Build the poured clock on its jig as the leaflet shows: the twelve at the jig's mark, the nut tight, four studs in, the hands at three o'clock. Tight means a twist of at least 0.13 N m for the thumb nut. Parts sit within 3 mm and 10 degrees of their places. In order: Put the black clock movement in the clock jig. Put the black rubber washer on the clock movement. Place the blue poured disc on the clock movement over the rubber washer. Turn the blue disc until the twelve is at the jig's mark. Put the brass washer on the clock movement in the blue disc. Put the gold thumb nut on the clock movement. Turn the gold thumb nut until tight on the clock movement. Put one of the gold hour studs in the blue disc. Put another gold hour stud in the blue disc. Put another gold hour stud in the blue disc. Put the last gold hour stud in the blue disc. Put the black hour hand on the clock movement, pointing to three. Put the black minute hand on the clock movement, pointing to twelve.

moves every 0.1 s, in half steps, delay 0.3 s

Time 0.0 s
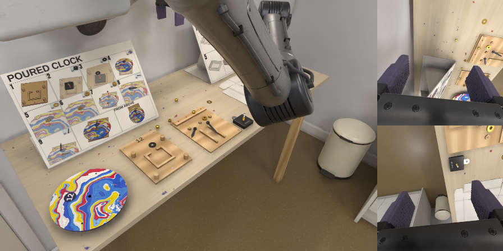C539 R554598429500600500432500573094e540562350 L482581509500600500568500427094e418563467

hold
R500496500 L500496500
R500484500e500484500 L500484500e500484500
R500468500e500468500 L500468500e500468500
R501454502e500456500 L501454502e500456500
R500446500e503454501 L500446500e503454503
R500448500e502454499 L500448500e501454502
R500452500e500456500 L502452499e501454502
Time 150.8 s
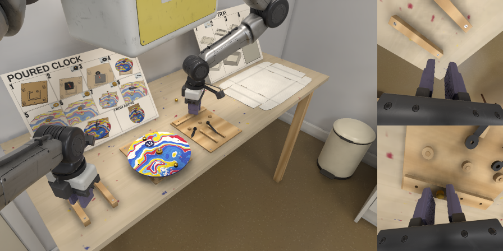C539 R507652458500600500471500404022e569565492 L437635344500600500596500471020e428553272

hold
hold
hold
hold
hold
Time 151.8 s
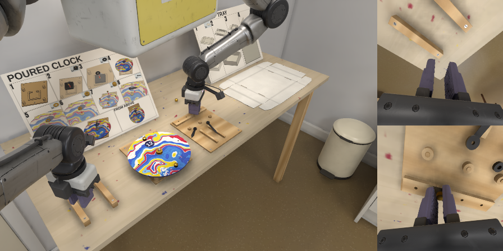C539 R507651458500600500471500404012e569565492 L437635344500600500596500471020e428553272

R477460413
R470468394e495550417
R468474393
R469482396
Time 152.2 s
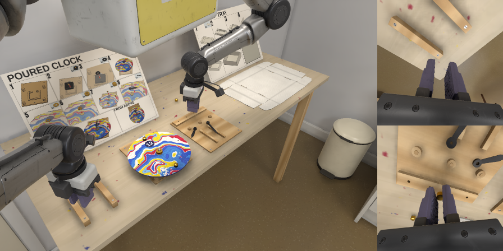C539 R503643445500600500471500404012e570568485 L437635345500600500596500471020e428553272

R470488394
R470498394
R470510405
R481524441
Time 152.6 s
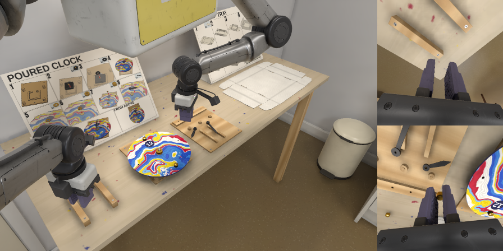C539 R497639424500600500471500404012e568578465 L437635344500600500596500471020e428553272

R493534475
R501526497
R502514499
Re496504508
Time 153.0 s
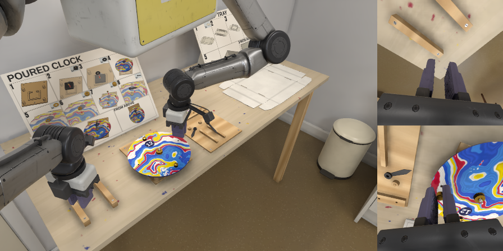C539 R494644413500600500471500404012e563583452 L437635344500600500596500471020e428553272

hold
hold
hold
R498500501
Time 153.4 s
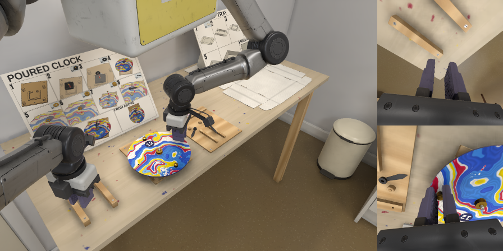C539 R494645413500600500471500404012e563583453 L437635344500600500596500471020e428553272

R496502501
R494506502
R496508501
R498508501
R501506502
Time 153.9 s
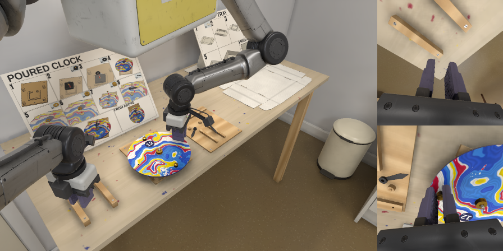C539 R493646413500600500471500404012e562584453 L437635344500600500596500471020e428553272

R500508500
R500508500
R499508498
R500508500
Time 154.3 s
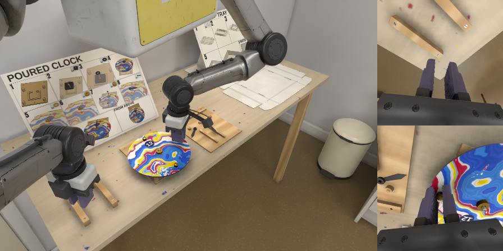C539 R493647413500600500471500404012e562584453 L437635344500600500596500471020e428553272

R500500500
hold
hold
hold
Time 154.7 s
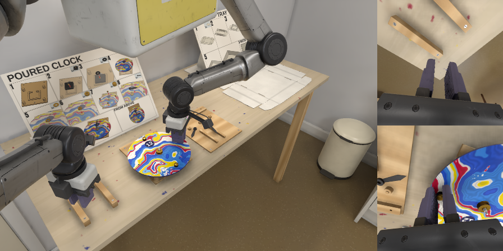C539 R493648413500600500471500404012e562584453 L437635344500600500596500471020e428553272

hold
hold
R500500500500500500514
R500500500500500500508
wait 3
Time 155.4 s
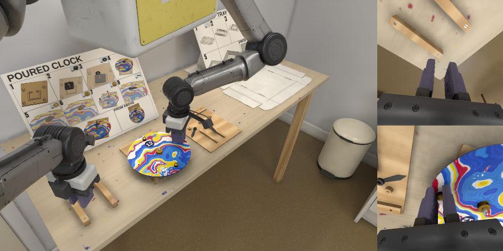C539 R493648413500600500471500404012e562584453 L437635344500600500596500471020e428553272

hold
hold
hold
R500484511
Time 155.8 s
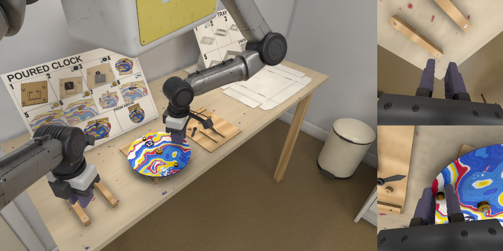C539 R493648413500600500471500404020e562584453 L437635344500600500596500471020e428553272

R498470524
R495470557
R493482587
R490492608
R490498608
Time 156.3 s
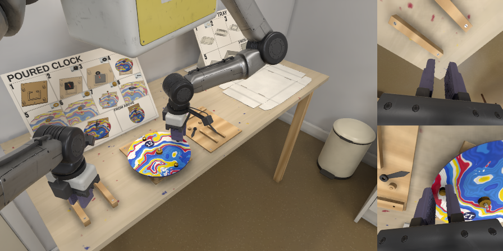C539 R493644416500600500471500404020e563583457 L437635344500600500596500471020e428553272

R489502604
R491504605
R495506608e495472587
R496510608e493466586
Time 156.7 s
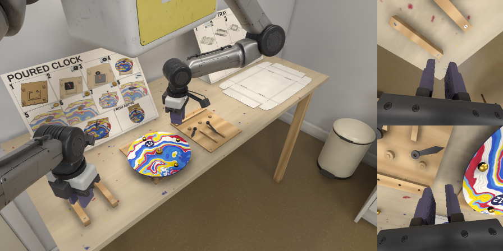C539 R491642437500600500471500404020e563580473 L437635344500600500596500471020e428553272

R496514608
R494514606
R492518603
R494520596
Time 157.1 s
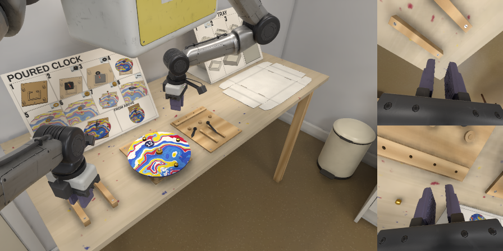C539 R490644459500600500471500404020e562573490 L437635344500600500596500471020e428553272

R496520572
R497520546
R499514522
hold
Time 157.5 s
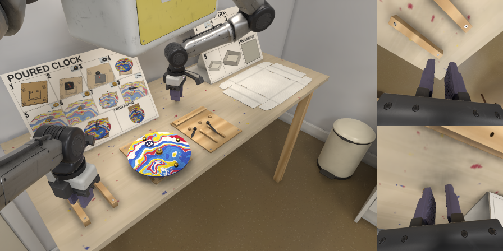C539 R489648479500600500471500404020e560568501 L437635345500600500596500471020e428553272

hold
hold
hold
hold
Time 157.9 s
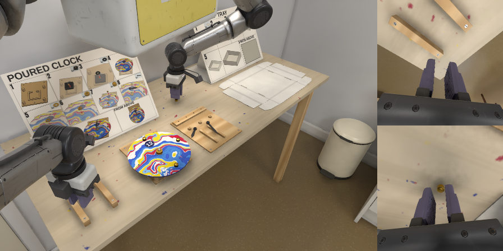C539 R488650484500600500471500404020e559568502 L437635344500600500596500471020e428553272

R498508501
R497518499
R497522499
R499520498
R500516500
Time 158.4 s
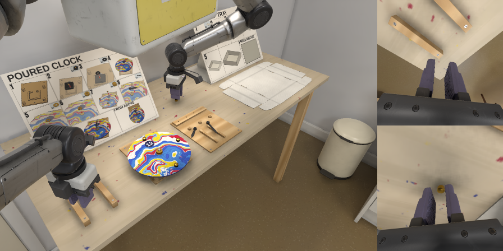C539 R488652484500600500471500404020e559569501 L437635344500600500596500471020e428553272

R500510500
R500504500
hold
R500500500500500500480
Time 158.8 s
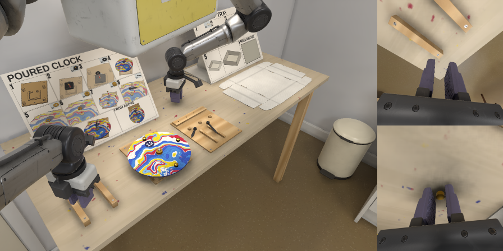C539 R488655483500600500471500404020e558570500 L437635344500600500596500471020e428553272

hold
hold
hold
hold
hold
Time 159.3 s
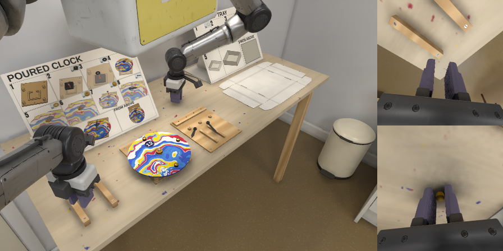C539 R488655483500600500471500404013e558570500 L437635344500600500596500471020e428553272

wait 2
R497484491
R494468477
R487464447
R482470421
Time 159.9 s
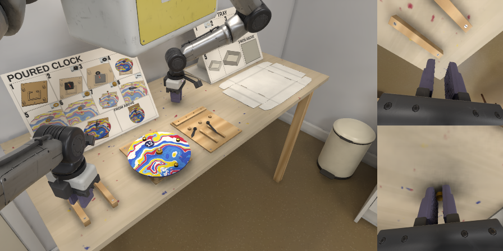C539 R488654483500600500471500404012e558570500 L437635344500600500596500471020e428553272

R477476400
R473480397
R474484392
R473486391
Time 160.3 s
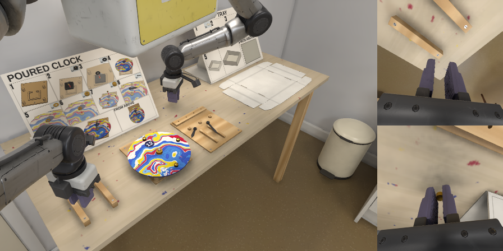C539 R484647466500600500471500404012e558575493 L437635344500600500596500471020e428553272

R473486391
R473488395
R473490397
R473490397
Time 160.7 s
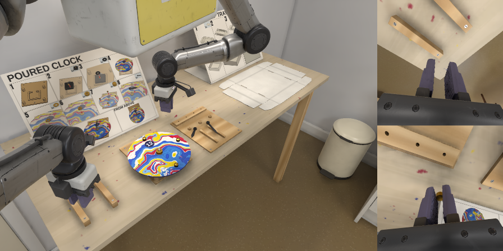C539 R479644447500600500471500404012e554586476 L437635344500600500596500471020e428553272

R473490395
R475490394e465526421
R475488394e463522422
R475488394e463516420
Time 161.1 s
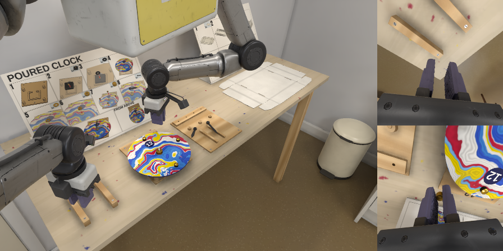C539 R473642423500600500471500404012e548593459 L437635344500600500596500471020e428553272

R476494394e464510419
R479500395
R480504399
R480508409
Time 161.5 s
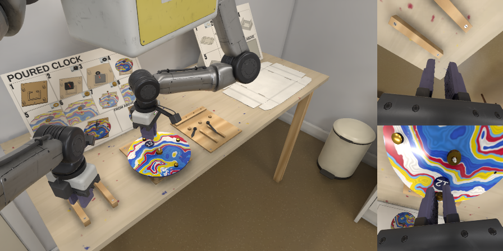C539 R468640401500600500471500404012e540597442 L437635344500600500596500471020e428553272

R485518440
R493528475
R497524499
hold
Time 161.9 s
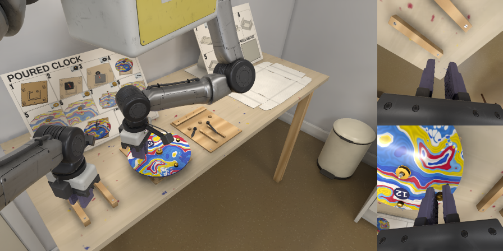C539 R464643385500600500471500404012e533597429 L437635344500600500596500471020e428553272

R498502501
hold
hold
hold
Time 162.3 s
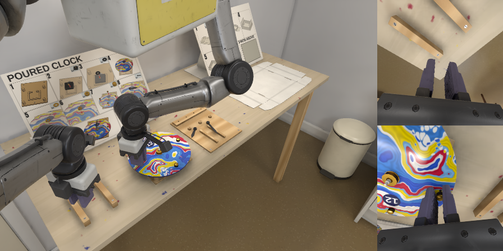C539 R464645385500600500471500404012e533597429 L437635344500600500596500471020e428553272

R500502500
R498506501
R498510501
R498510501
R499510503
R501508502
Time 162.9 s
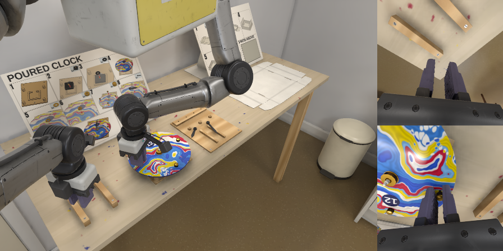C539 R464646385500600500471500404012e532597429 L437635344500600500596500471020e428553272

R500508500
R500510500
R500508500
hold
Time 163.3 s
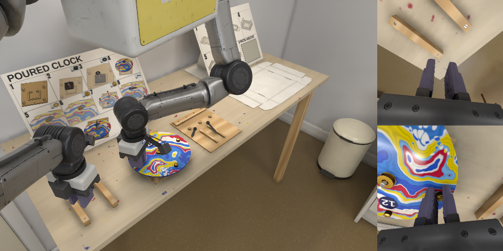C539 R464648386500600500471500404012e532597430 L437635344500600500596500471020e428553272

R500500500
hold
hold
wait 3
R500500500500500500514
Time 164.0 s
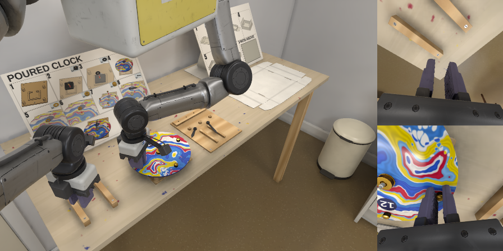C539 R464648386500600500471500404012e532597429 L437635344500600500596500471020e428553272

R500500500500500500508
hold
hold
hold
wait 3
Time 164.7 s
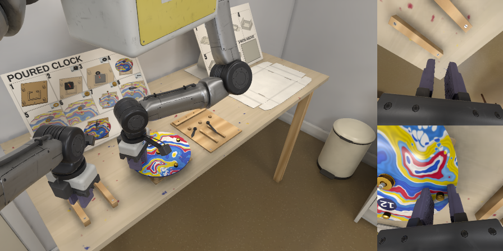C539 R464649386500600500471500404021e532597430 L437635344500600500596500471020e428553272

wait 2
R503480501
R507460508499502496500
R527456533496504489500
R545468560493506481500
R561484580490506478500
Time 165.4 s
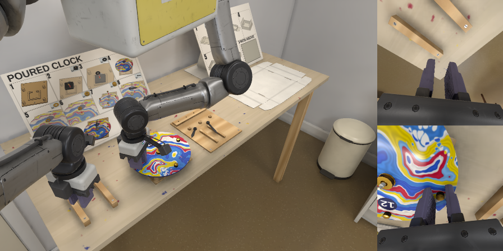C539 R464646386500600500471500404020e533597429 L437635344500600500596500471020e428553272

R564494583489506476500
R565500581491506476500e545488554
R563502579491506476500
R564504583491508476500
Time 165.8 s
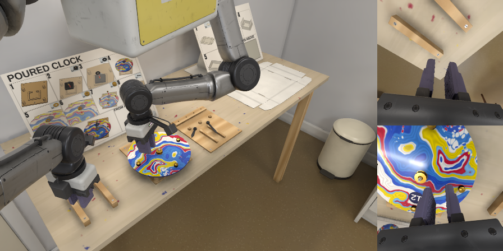C539 R473640398513599494467498405020e543594436 L437635344500600500596500471020e428553272

R567506584490508474500
R568508582490506474500
R565512581493506475500
R566516576494506477500
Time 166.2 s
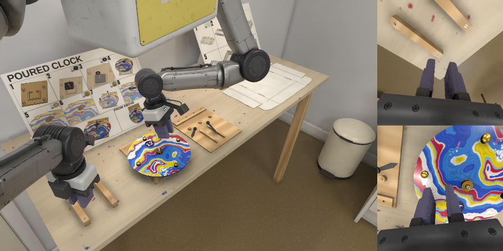C539 R487640415529595486462498407020e552591447 L437635344500600500596500471020e428553272

R563518569494504477500
R551518547494504483500
R534518528496502489500
R517512511498502494500
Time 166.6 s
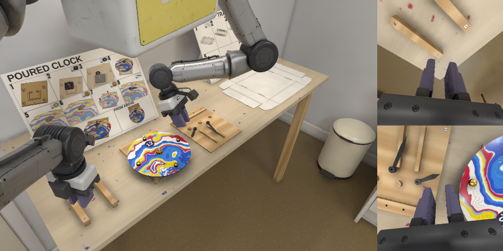C539 R500643431544587479458499409020e559586457 L437635344500600500596500471020e428553272

R506504504501500496500
R500500500
hold
hold
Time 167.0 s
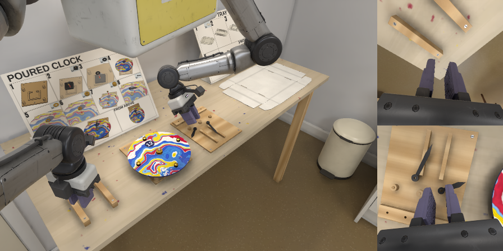C539 R506646436550583476456500410020e561585460 L437635344500600500596500471020e428553272

hold
R502502499500486500500
R503504497500472500500
R503504497500466500500
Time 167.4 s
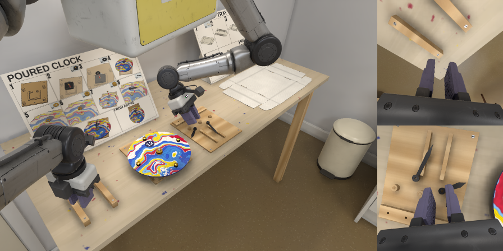C539 R506646436551583477457500410020e560585459 L437635344500600500596500471020e428553272

R503504497500466500500
R504504499500466500500
R504506499500468500500
R508510499500480500500
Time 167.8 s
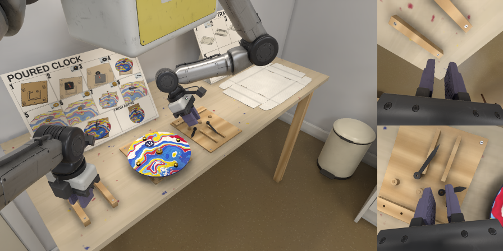C539 R507647436554583487477500403020e557587463 L437635344500600500596500471020e428553272

R513516500500492500500
R515520499
R513518500
R510514498
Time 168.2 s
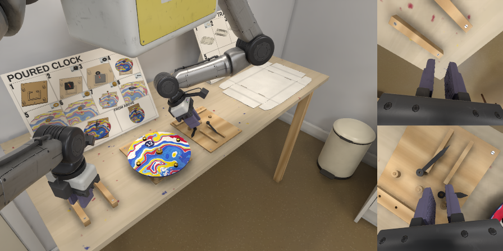C539 R509649436556583496492501400020e556587465 L437635344500600500596500471020e428553272

R508512499
hold
hold
R502504499500500500495
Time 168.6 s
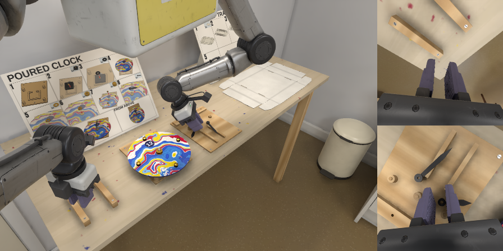C539 R511652435555583496492501400020e557587465 L437635344500600500596500471020e428553272

hold
hold
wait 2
R503504501500500500495
hold
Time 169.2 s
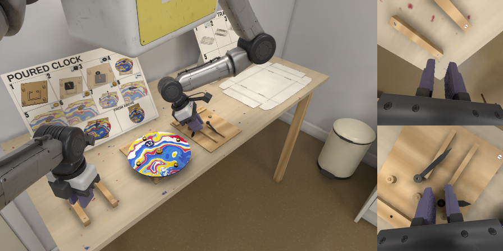C539 R511652435555583496492500400016e557587465 L437635344500600500596500471020e428553272

R502504499502500499496
hold
hold
hold
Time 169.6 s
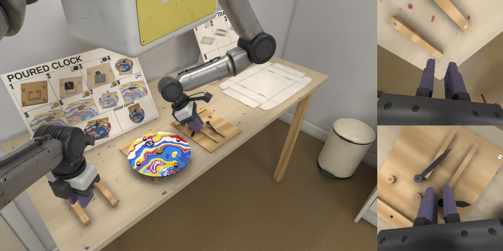C539 R511652435555583496492500400013e557587465 L437635345500600500596500471020e428553272

hold
R499488498497492503500
R499474498494482506500
R495462504488464515500
R491458512487450522500
R483458519485438524500
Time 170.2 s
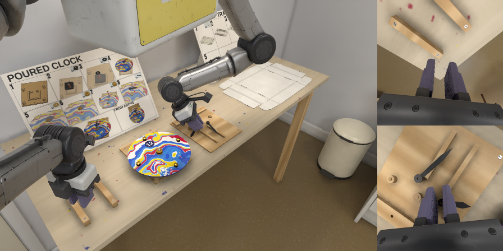C539 R511649435553585498498498400012e557586467 L437635344500600500596500471020e428553272

R480462520487434522500
R472468523489432521500
R467474527492432520500
R465482532496432518500
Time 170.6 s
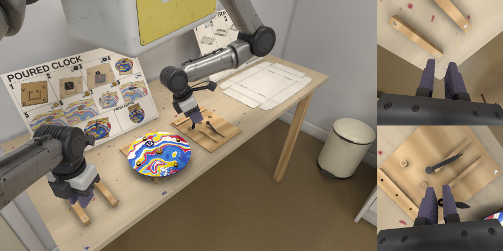C539 R508642438540591506533492406012e557583478 L437635344500600500596500471020e428553272

R461490533498432518500
R459498534501430515500
R460504536505430513500
R460508536509430512500
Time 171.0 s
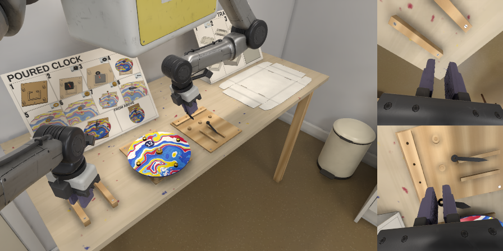C539 R500637445519597518578497438012e551582490 L437635344500600500596500471020e428553272

R461512533512430510500
R462518531515432507500
R463524528517432507500
R467528527521432505500
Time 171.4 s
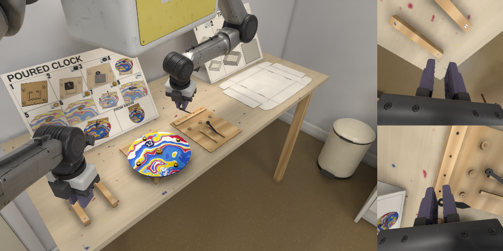C539 R492638452499596528598506483012e545581499 L437635345500600500596500471020e428553272

R471530525525432504500
R476534521527436503500
R480536516527442503500e471502515
R488530509522454503500
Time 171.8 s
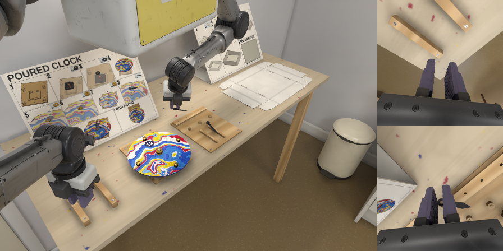C539 R485644457480591537594508532012e539580505 L437635344500600500596500471020e428553272

R492522503517466500500
R498512501510482498500
hold
hold
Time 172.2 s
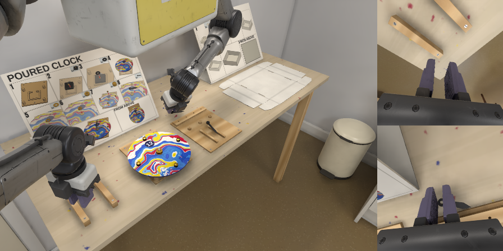C539 R482650460465584542578501563012e534581507 L437635344500600500596500471020e428553272

hold
R500502500
R499508498
R499510498
R500510500
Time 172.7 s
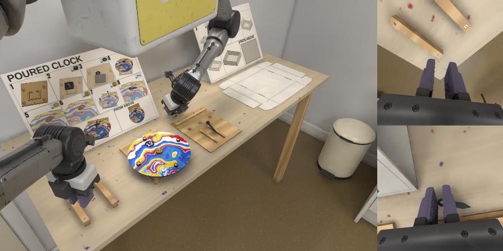C539 R482650460464583542576500565012e534581507 L437635344500600500596500471020e428553272

R500510500
R500510500
R502508499
hold
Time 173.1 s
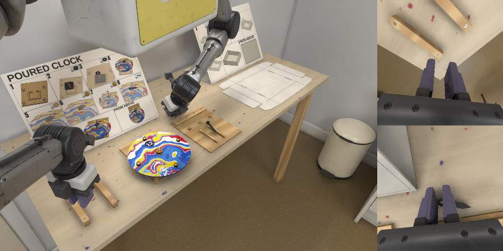C539 R482653460464583542576500565012e534582506 L437635344500600500596500471020e428553272

R500500500
hold
hold
R500500500
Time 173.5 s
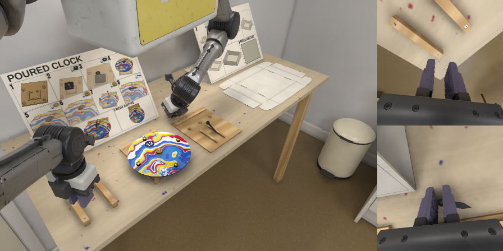C539 R482653460464583542576500565012e534582506 L437635344500600500596500471020e428553272

hold
hold
R500500500500500500514
R500500500500500500509
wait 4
